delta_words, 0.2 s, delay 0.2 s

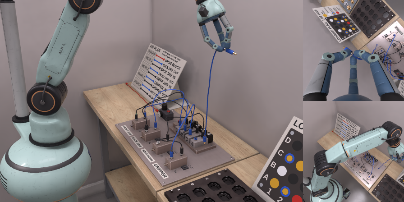R 224 265 938, 37 88 -31, -54 47 69, 8, tips 0 -16 147, 9 5 148, -9 5 147. Camera 755, -1 44 90, 100 2 0

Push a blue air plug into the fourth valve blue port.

R right 0 close 3t500500500i498500498m502499499
